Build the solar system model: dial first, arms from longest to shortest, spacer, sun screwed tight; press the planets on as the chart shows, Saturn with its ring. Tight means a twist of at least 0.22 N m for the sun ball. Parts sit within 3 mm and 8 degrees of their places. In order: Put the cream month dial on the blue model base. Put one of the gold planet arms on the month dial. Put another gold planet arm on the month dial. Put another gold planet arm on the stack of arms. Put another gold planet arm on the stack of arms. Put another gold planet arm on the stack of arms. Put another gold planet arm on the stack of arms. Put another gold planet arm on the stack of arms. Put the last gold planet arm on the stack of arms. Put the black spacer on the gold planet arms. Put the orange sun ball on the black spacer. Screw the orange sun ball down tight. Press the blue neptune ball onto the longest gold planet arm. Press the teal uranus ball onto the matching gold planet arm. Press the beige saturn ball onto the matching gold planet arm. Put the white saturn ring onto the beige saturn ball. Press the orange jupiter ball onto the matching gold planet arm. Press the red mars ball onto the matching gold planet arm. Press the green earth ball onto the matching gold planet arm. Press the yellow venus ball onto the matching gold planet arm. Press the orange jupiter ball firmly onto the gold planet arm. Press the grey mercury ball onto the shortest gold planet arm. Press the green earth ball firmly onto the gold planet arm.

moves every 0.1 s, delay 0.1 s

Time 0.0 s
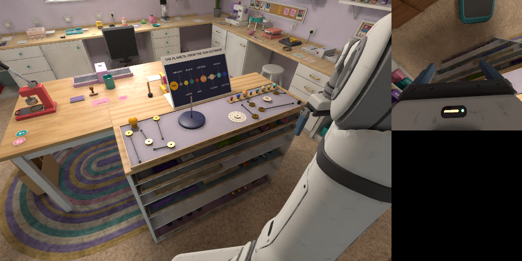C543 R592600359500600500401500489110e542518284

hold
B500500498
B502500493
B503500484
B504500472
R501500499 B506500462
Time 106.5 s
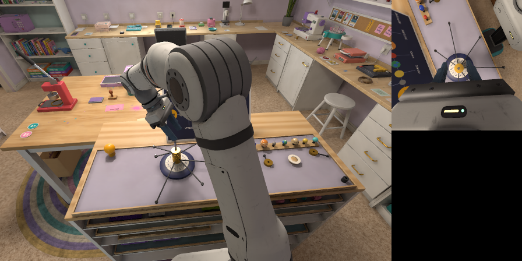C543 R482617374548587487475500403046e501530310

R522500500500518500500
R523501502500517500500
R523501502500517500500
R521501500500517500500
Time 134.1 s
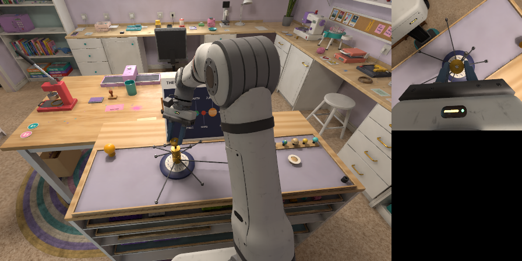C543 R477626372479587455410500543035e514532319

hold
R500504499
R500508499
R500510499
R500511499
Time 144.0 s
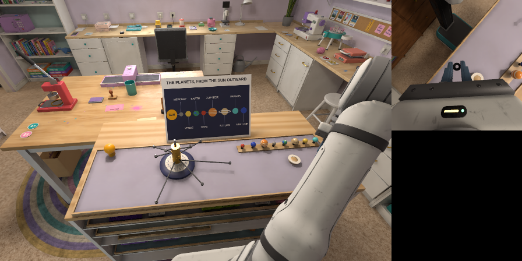C543 R606632355470587460420500560018e571538315

R456493505500483500500
R455493504500483500500
R455492504500483501500
R456491505500483501500
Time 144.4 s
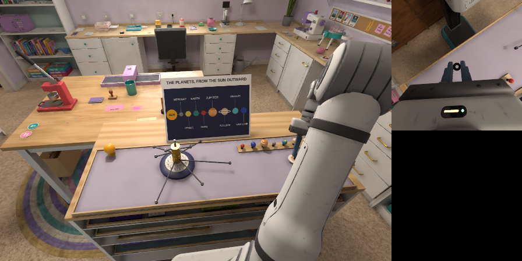C543 R587629357482587454407501537018e557531315

R456490506500483500500
R454490507500483500500
R453490507500483501500
R453490505500483501500
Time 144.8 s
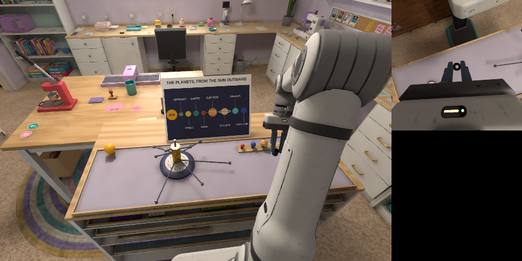C543 R567625360495587451401501511018e545527313

R454490506500483500500
R454491508500483500500
R453492508499483501500
R452491505499483501500
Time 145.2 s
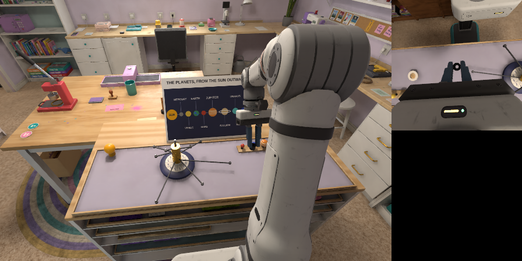C543 R546621363508587451401501485018e534525311

R453491503500483500500
R454492503500483500500
R454492504500483501500
R453491506500483501500
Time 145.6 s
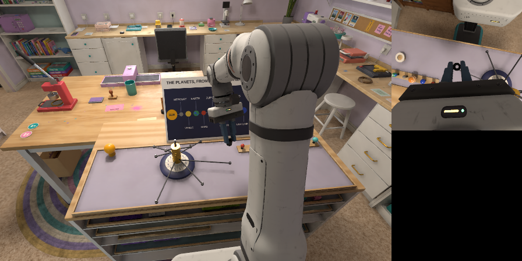C543 R526617365521586454409501459018e525525310

R454491507500483501500
R456492507500484500500
R457494506500486500500
R458495504500489500500
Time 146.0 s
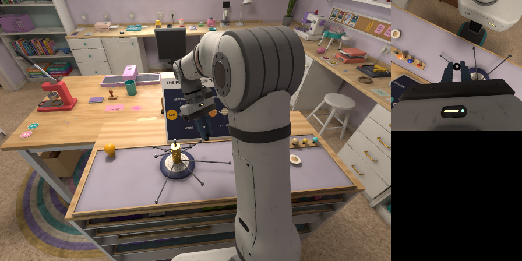C543 R505614368532587461422501437018e515526310

R462497504500492501500
R465499505500495501500
R467500505
R469502504
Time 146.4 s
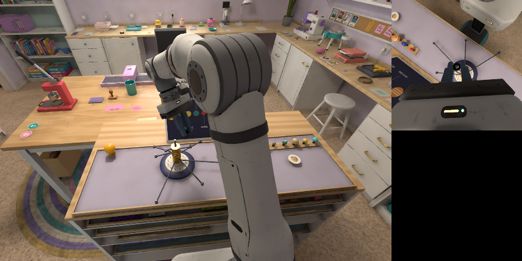C543 R488612370536587466431500427018e507529313

R478506502
R488509502
R496510502
R499508502
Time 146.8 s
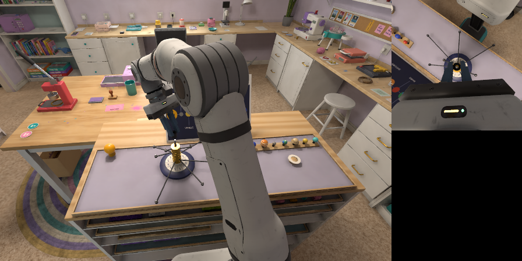C543 R478615371536587466431500427018e502533316

R501506501
R501504500
hold
hold
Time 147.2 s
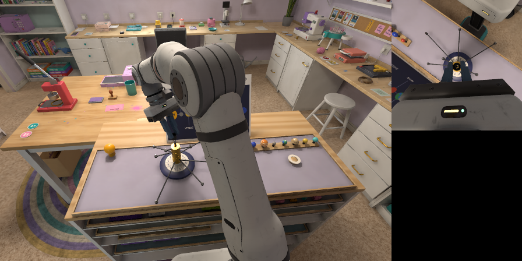C543 R478617372536587466431500427018e501534317

hold
R502501500
R502501501
hold
R501500501
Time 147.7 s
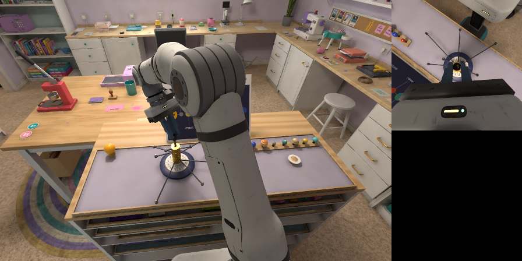C543 R479618372536587466431500427018e501534317

hold
hold
R500501500
R500503500
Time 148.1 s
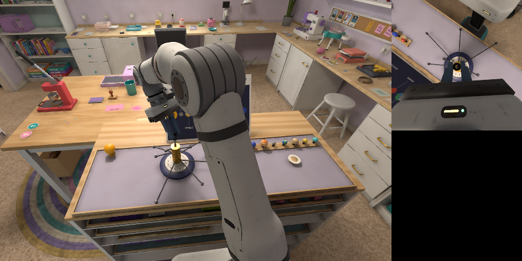C543 R479618373536587466431500427018e501534317

R500505500
R500507500
R501507500
R501508501
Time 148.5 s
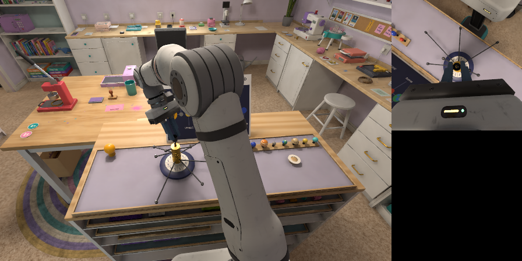C543 R479621373536587466431500427018e501534318

R501507501
R501506500
R501504500
R501503501
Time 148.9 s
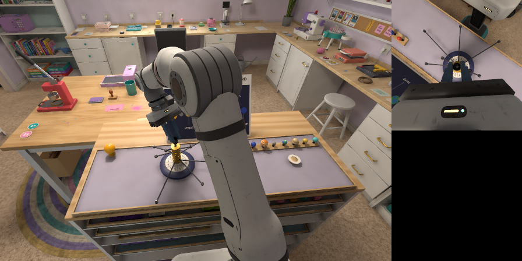C543 R479623373536587466431500427018e501535319

R501502501
hold
hold
R501505501
R501509501
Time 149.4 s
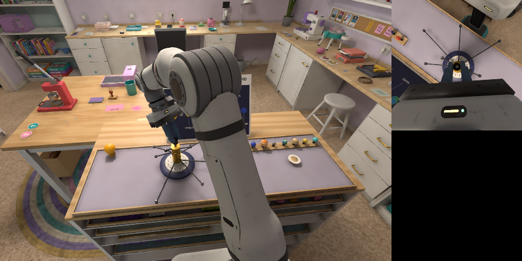C543 R479624373536587466431500427018e501535319

R501510501
R501507500
R502504500
hold
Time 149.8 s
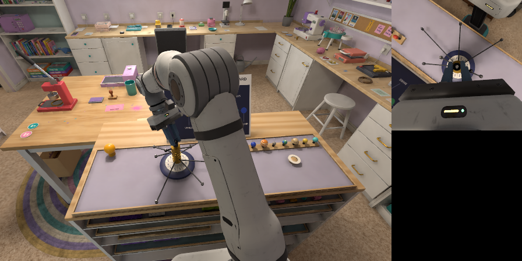C543 R479628373536587466431500427018e500536320

hold
R501500501500500499514
hold
hold
hold
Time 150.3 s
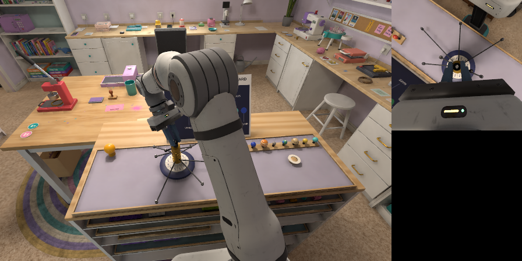C543 R479628373536587466431500428020e500536321

hold
hold
hold
hold
R499494500
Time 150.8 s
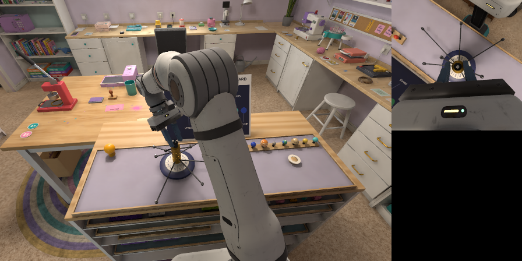C543 R479628373537586466431500427032e500536320

R499487500
R497480502
R494477504500498501500
R488480505501492502500
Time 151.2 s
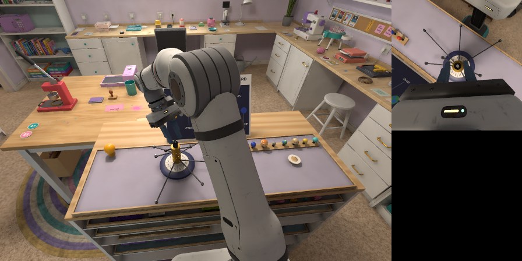C543 R478623373537587466431500427032e500536319

R483486504502487502506
R481493503502484502500
R481499503502484503500
R481502503502484504500
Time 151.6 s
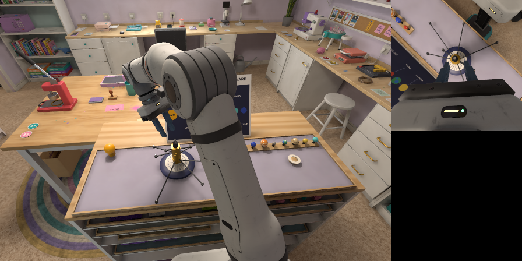C543 R472616375539588474445500417038e498535317

R481503502502483504506
R480503501502483503500
R480503502501483503500
R481503503501483504500
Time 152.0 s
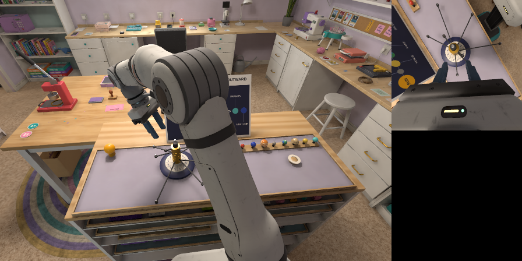C543 R463618376539591487467500405044e494535314

R482503503501484504505
R482503503501484504500
R481503504500483504500
R482503503500483504500
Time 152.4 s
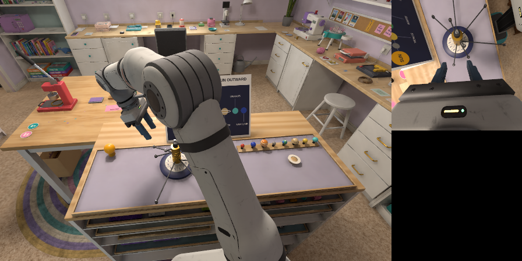C543 R455619378536593497492500400049e492535312

R483502502500484504506
R482502502500484504500
R480502502499483504500
R480504502499483504500
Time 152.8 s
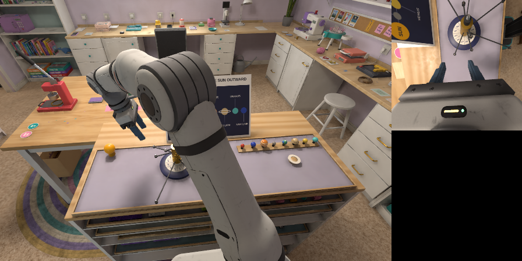C543 R447620379530595506517500402055e490535311

R481504502499484504507
R482504503499484504500
R483504503498483504500
R483505503498483503500
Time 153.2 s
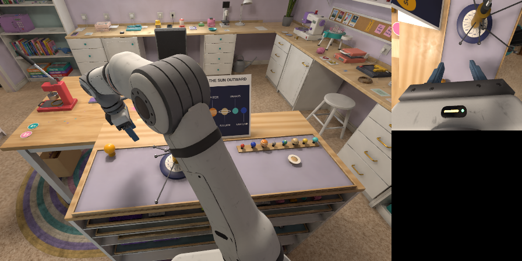C543 R439622380523597511542500409062e488536311

R483505503498484503500
R483506503498484503500
R483506504498483503500
R483507503498483503500
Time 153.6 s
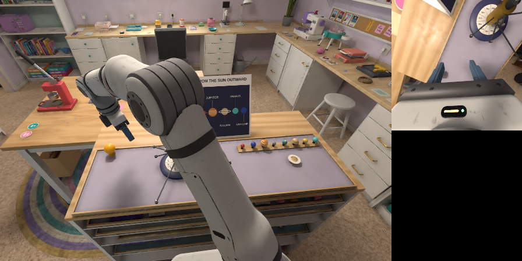C543 R431624381516598512563500422062e485538312

R483507503498483503500
R483507504497483502500
R483506505497484502500
R483506505497484502500
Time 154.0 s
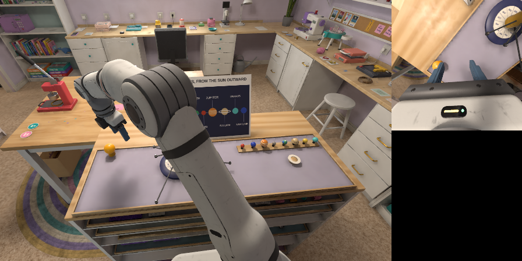C543 R424627383509599512581499442062e482542314

R483506504498483502500
R484507504497483502500
R484508504497483501500
R484507504497484501500
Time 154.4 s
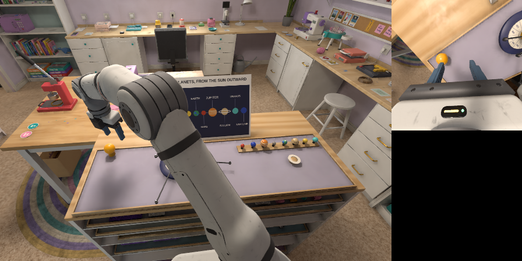C543 R416630385504600509593500464062e479546318

R483506504497484501500
R484507504497483501500
R484509504497483501500
R484512505497484500500
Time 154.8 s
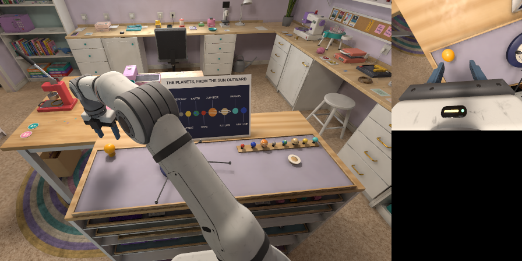C543 R409633387501600505599500489062e474553322

R485515505497485500500
R489518504498489500500
R494517502499493500500
R498514500
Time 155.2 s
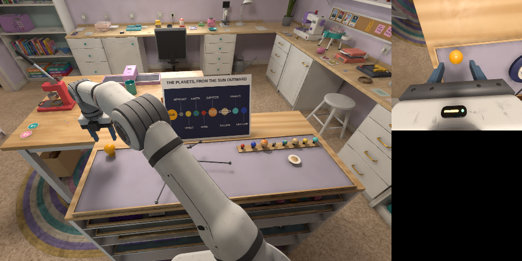C543 R403640389501600500599499511062e469562326

R500511499
R501506499
hold
hold
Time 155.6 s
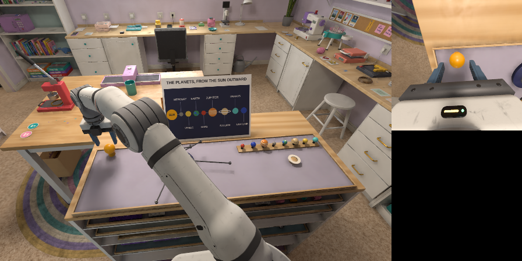C543 R403645389501600500599499513062e468564327

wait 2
R500503500
R500508499500500500494
R501513499
R501515498
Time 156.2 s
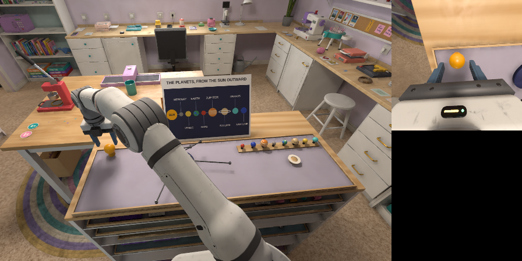C543 R402646389501600500599499513062e468565327

R501514499
R500512499
R501511499
R501510499
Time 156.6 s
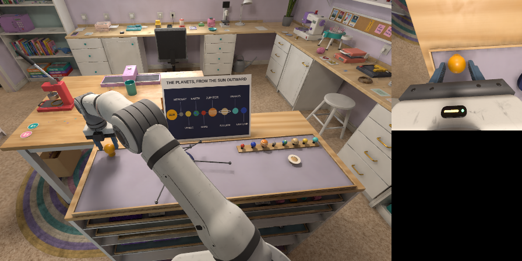C543 R403652388501600500599499513056e467566327

R501507500
R500504500
R500502500
hold
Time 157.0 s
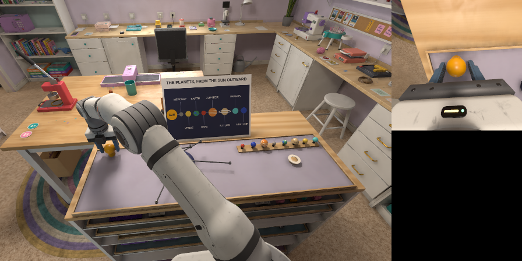C543 R403656388501600500599499513056e467567328

hold
hold
R500499500500500501460
R500499500500500500460
R500500499500500500460
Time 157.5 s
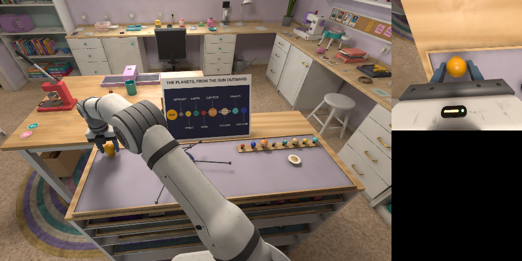C543 R403656388500600500599500513049e467567328

R500501499500500500460
R500501500500500500490
R500501500500500500490
R500501500500500500490
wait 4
R500496500
R500491499
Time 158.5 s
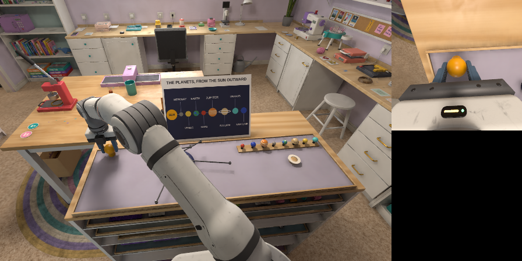C543 R403656388500600500599500513044e467567328

R500483499
R501479498
R502475499
R504472500
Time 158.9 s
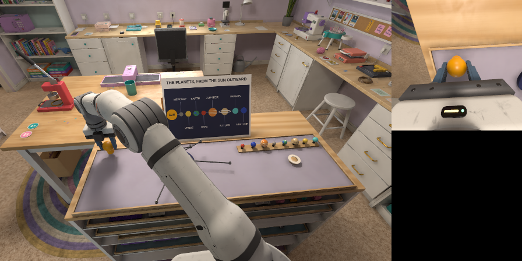C543 R403650387500600500599500513044e468564326

R511470498
R519469495
R527470493
R532471492
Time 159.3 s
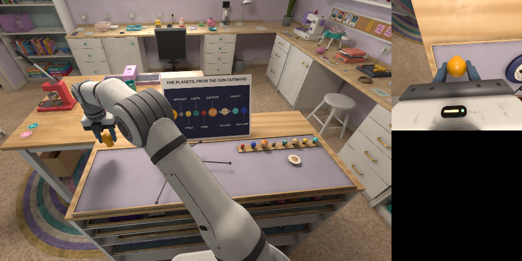C543 R408637386500600500599500513044e473556323

R535473492
R536473492
R536474491
R537476491
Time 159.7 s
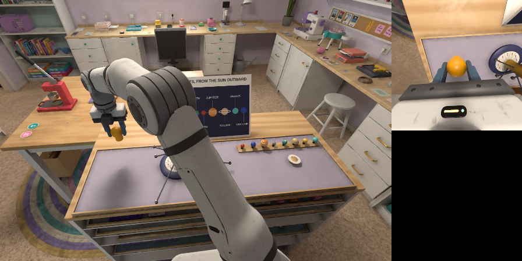C543 R423625383500600500599500513044e484542317

R538476492
R539476494
R538476493
R537478492
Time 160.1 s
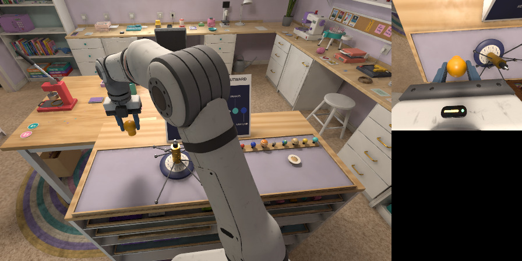C543 R439615380500600500599500513044e496532310

R537481493
R537485494
R535490494
R533494494
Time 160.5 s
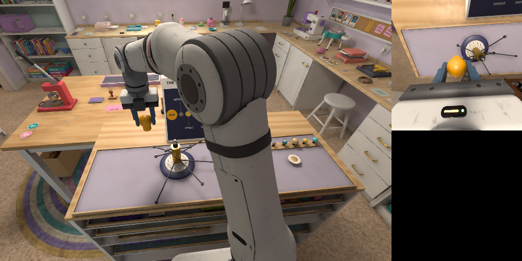C543 R455606377500600500599500513044e507525302

R531498495
R530500497
R529501498
R527501498
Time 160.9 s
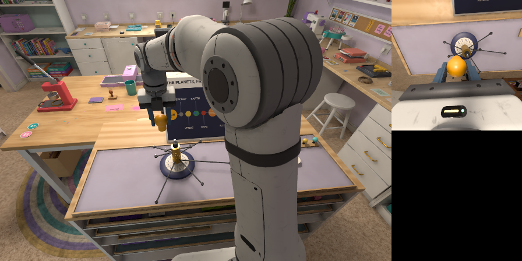C543 R469605374500600500599500513044e514521297

R519504498
R509506499
R502506500
R500504500
